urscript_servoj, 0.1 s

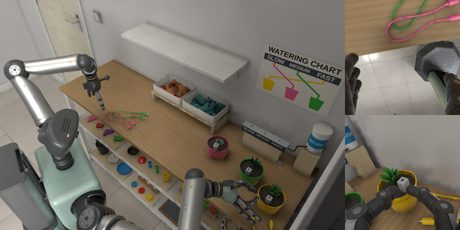R joints 117 63 -109 119 -81 -61 -87, 644 -440 140, 82 -50 -27, -56 -81 -18, 10, tips 0 -15 145, 23 102 129, 0 13 147, -23 102 129. L joints 17 143 -6 120 -73 51 -153, 327 453 168, 0 0 -100, 0 -100 0, 126, tips 0 76 145, 23 -74 147, 0 -74 147, -23 -74 147. Torso joints 508. Base. Camera 86 -764 1107, 38 63 -68, 85 -53 -3
servoj([2.0388, 1.0923, -1.9003, 2.0765, -1.4086, -1.0691, -1.5248]) # right
rq_move(234) # right
set_thumb([0.000, -0.015, 0.145]) # right
set_index([0.023, 0.102, 0.129]) # right
set_middle([0.000, 0.013, 0.147]) # right
set_ring([-0.023, 0.102, 0.129]) # right
servoj([0.2923, 2.5045, -0.1023, 2.0918, -1.2694, 0.8982, -2.6727]) # left
rq_move(0) # left
set_thumb([0.000, 0.076, 0.145]) # left
set_index([0.023, -0.074, 0.147]) # left
set_middle([0.000, -0.074, 0.147]) # left
set_ring([-0.023, -0.074, 0.147]) # left
set_torso([0.508])
set_base([0.000, 0.000, 0.0000])

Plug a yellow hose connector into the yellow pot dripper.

servoj([2.2132, 1.0130, -2.0794, 2.0661, -1.4602, -0.9114, -1.2724]) # right
rq_move(224) # right
set_thumb([0.000, -0.017, 0.145]) # right
set_middle([0.000, 0.015, 0.147]) # right
servoj([0.2933, 2.5028, -0.1023, 2.0941, -1.2685, 0.8959, -2.6700]) # left
set_torso([0.509])
set_base([0.000, 0.000, 0.0001])
